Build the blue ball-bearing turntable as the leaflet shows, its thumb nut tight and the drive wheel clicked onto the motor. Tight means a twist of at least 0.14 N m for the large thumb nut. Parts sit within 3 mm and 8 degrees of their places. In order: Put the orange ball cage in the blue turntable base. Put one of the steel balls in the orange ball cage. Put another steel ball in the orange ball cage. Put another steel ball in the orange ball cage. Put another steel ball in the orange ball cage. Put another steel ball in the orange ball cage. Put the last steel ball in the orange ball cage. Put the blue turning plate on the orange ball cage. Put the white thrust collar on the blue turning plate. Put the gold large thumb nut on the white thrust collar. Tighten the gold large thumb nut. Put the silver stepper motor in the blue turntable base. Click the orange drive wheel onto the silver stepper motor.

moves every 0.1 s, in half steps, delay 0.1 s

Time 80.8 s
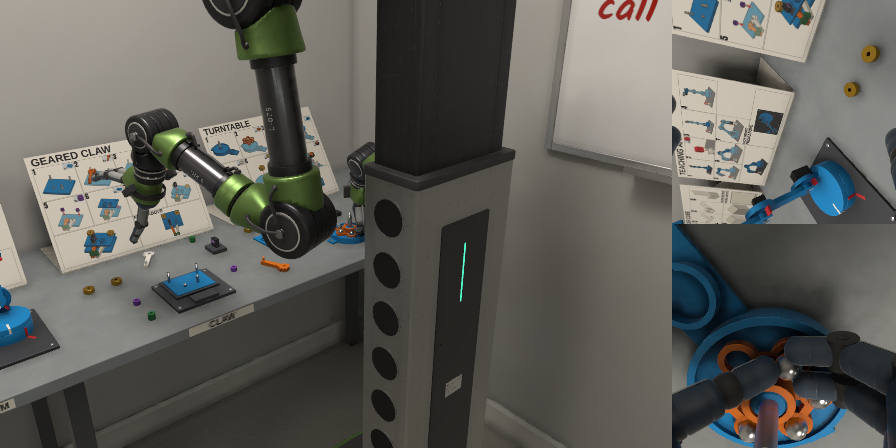C524 R512673629500600500514500401005t500488629i512509630m488512631e562602541 L380620545433556548545583467126t500575645i512426647m488426647e479603481

Rt500501500m500498499
Rt500499500i500501500m500501500
Rt500498500i500502500m500502500
Rt500497500i500503500m500503500
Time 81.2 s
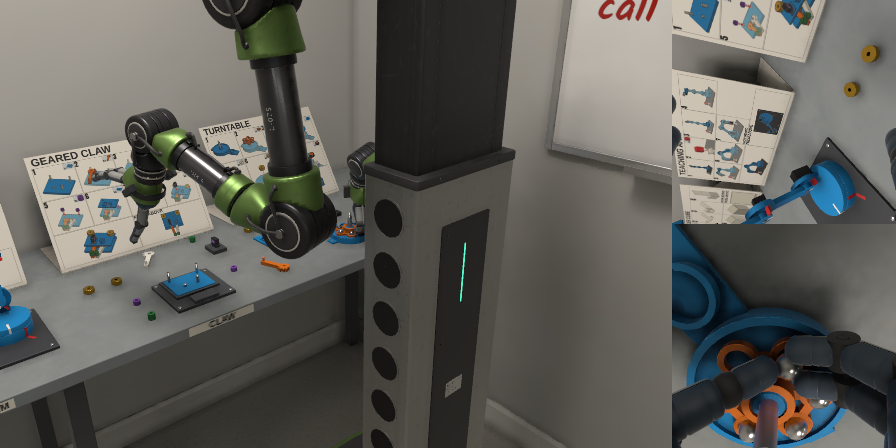C524 R512673629500600500514500401007t500488629i512510631m488513631e562602541 L380620545433556548545583467126t500575645i512426647m488426647e479603481

Rt500497500i500503500m500503500
Rt500497500
Rm500501500
hold
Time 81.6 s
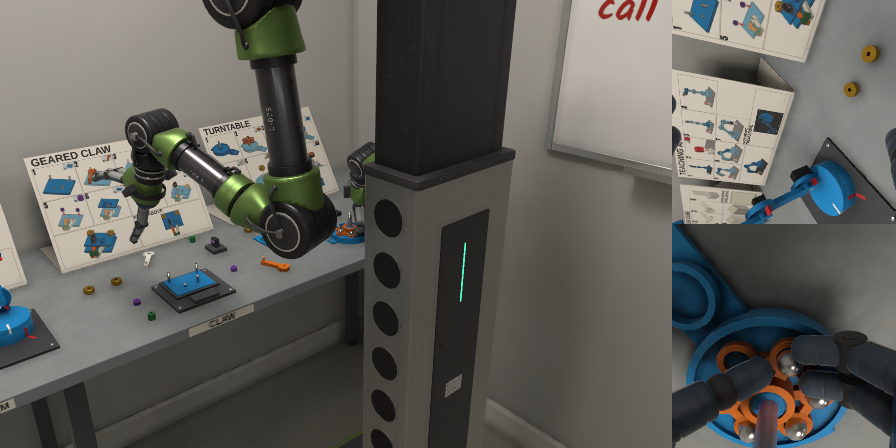C524 R512673629500600500514500401013t500485629i512513631m488516631e562602541 L380620545433556548545583467126t500575645i512426647m488426647e479603481

hold
R502490499t500498501i500501500
R499478498
R500462500t500499500i500503500
R500452504
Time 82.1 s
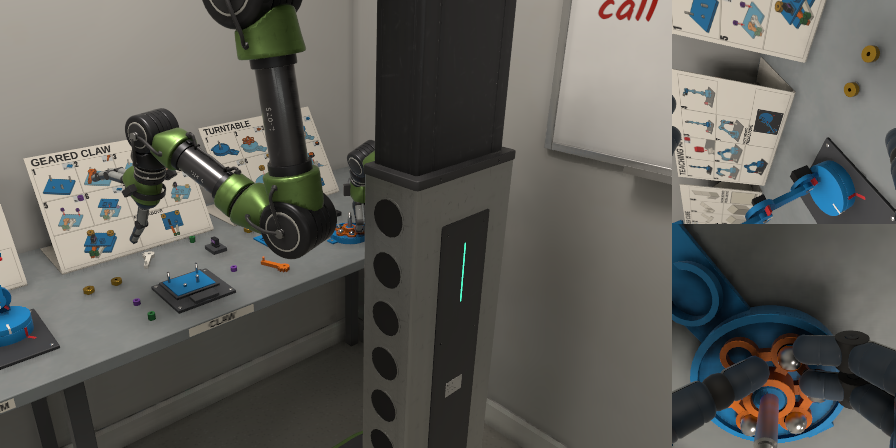C524 R512671629500600500514500401015t500483630i512514631m488516631e563602541 L380620545433556548545583467126t500575645i512426647m488426647e479603481

R502448523
R505452541500498500500t500497500i500504500m500503500
R505466560
R508480572500496500500
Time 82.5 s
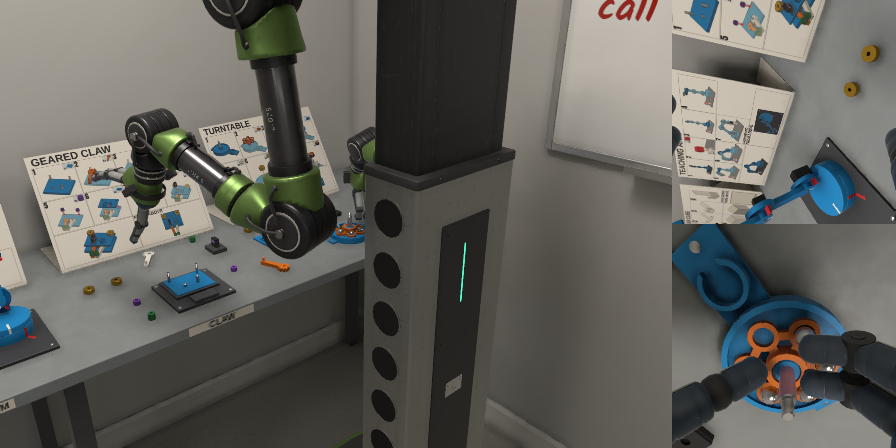C524 R512663633500600500515500401019t500481629i512517631m488517631e561602542 L380620545432556548545583467126t500575645i512426647m488426647e479603481

R505490577
R500492579500496500500
R487494575
R473496570500496500500
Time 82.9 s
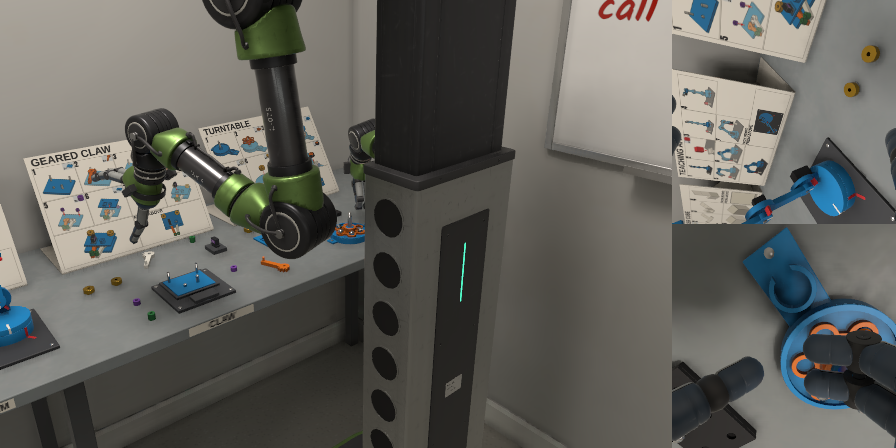C524 R512661646500600500517500401022t500480630i512519631m488519631e555604550 L380620545433556548545583467126t500575645i512426647m488426647e479603481

R456498559
R443498549
R437500543500498500500
R436502539
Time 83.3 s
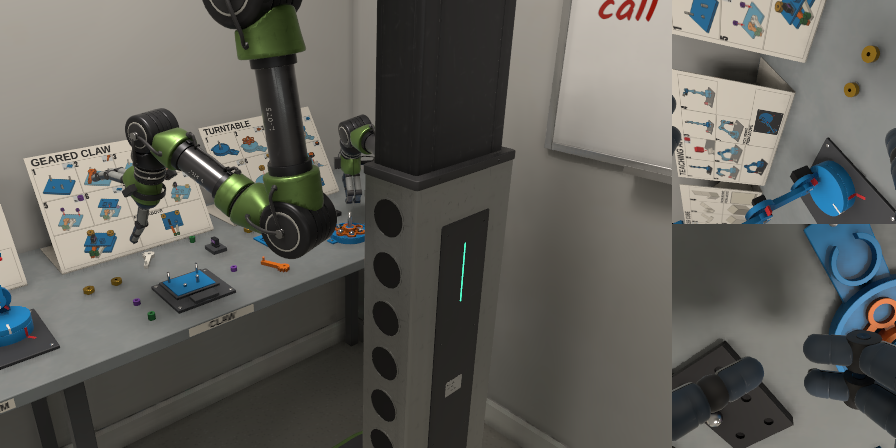C524 R505661656500600499518499402022t500480630i512519631m488519631e549605561 L380620545433556548545583467126t500575645i512426647m488426647e479603481

R438502540500498500500
R438500540
R438500540503498501500
R436502539
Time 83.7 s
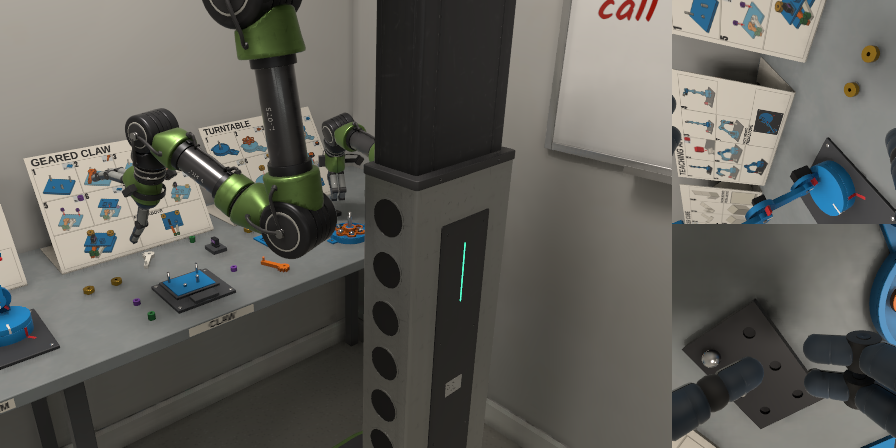C524 R494661663500600499519499402022t500480630i512519631m488519631e543604571 L380620545433556548545583467126t500575645i512426647m488426647e479603481

R436502539501496502500
R437502538
R450514531500498500500
R465528520
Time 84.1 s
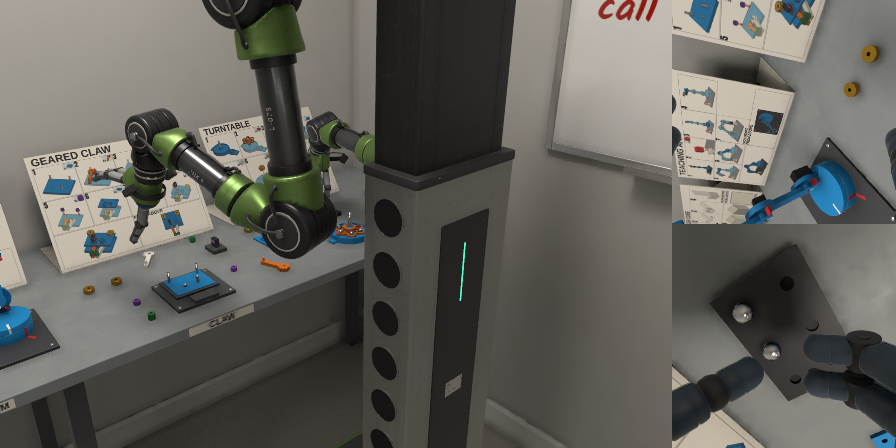C524 R483662670500600499521499402022t500480630i512519631m488519631e536602580 L380620545433556548545583467126t500575645i512426647m488426647e479603481

R482536509
R494534502
hold
R501510497
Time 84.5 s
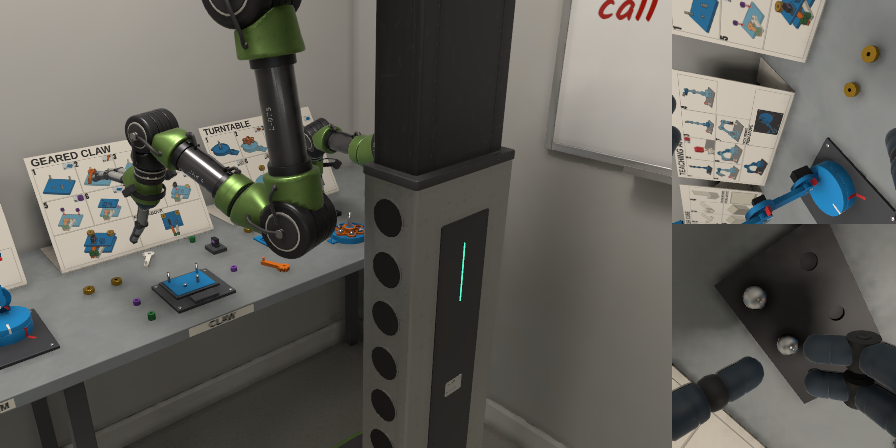C524 R480668672500600499521499402022t500480630i512519631m488519631e532600584 L380620545433556548545583467126t500575645i512426647m488426647e479603481

hold
hold
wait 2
R500502500
R498508501
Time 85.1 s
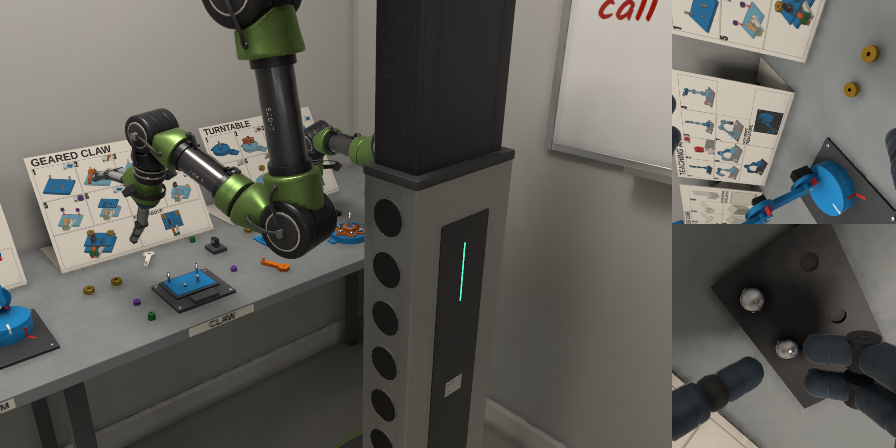C524 R480669672500600500521500402022t500480630i512519631m488519631e532600584 L380620545433556548545583467126t500575645i512426647m488426647e479603481

R498512501
R498514501
R497514499
R497512499
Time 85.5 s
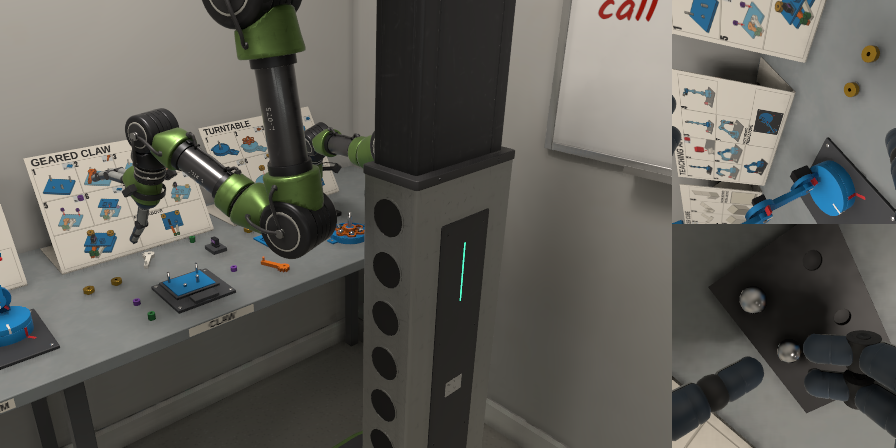C524 R479671672500600499521499402022t500480630i512519631m488519631e532600585 L380620545433556548545583467126t500575645i512426647m488426647e479603481

R499512498
R502510499
R502510499
R502510499
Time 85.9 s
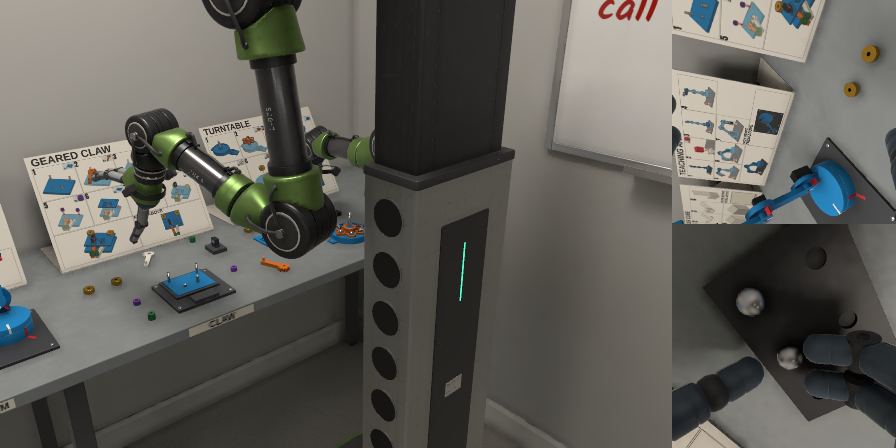C524 R479673672500600500521499402022t500480630i512519631m488519631e531600586 L380620545433556548545583467126t500575645i512426647m488426647e479603481

hold
R501504497
hold
hold
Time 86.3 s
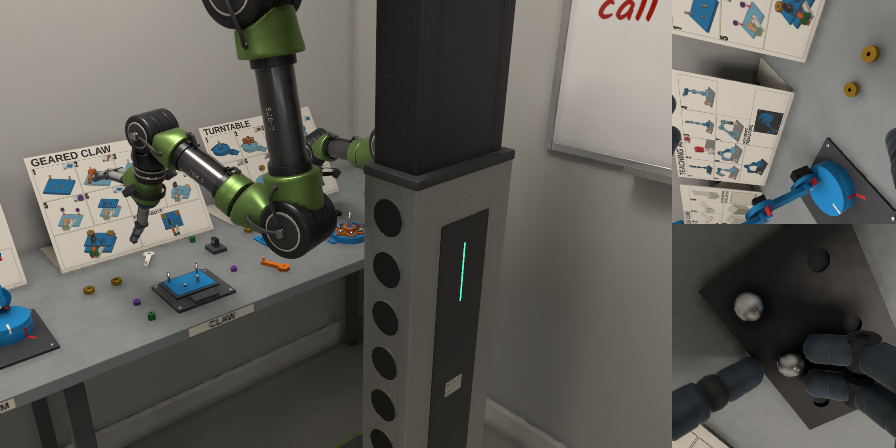C524 R479674672500600500521500402022t500480630i512519631m488519631e531600586 L380620545433556548545583467126t500575645i512426647m488426647e479603481

hold
Rt500504500i500495500m500495500
Rt500505500m500494500
Rt500505500i500495500
Rt500505500i500495500m500494499
